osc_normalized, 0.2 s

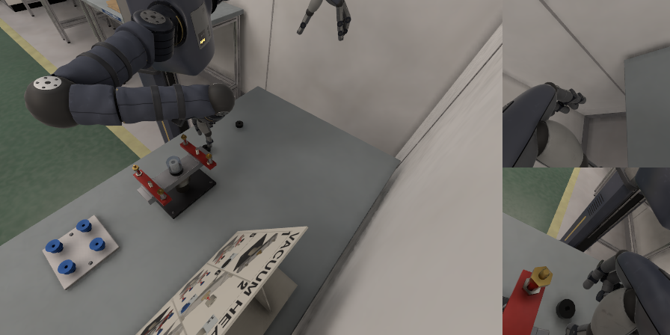R 229 -342 65, 0 0 -100, -75 66 -1, 33, tips 15 11 125, 16 75 125, 6 43 74, -10 40 66, -22 39 59. L 523 -84 313, 0 0 -100, -100 0 0, 96, tips 15 12 123, 21 -106 124, 4 -106 125, -13 -107 122, -28 -104 102. Base. Camera 487 -830 587, -12 61 -78, 97 23 3

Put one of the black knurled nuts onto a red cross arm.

[0.006, 0.000, -0.026, 0.000, 0.000, 0.000, 0.36, 0.000, 0.000, 0.000, 0.000, 0.015, 0.003, 0.008, -0.002, 0.002, 0.000, -0.001, 0.008, 0.000, 0.000, 0.000, 0.000, 0.000, 0.000, 0.000, 0.000, 0.000, -1.00, 0.000, 0.000, 0.000, 0.000, 0.000, 0.000, 0.000, 0.000, 0.000, 0.000, 0.000, 0.000, 0.000, 0.000, 0.000, 0.000, 0.000, 0.000]
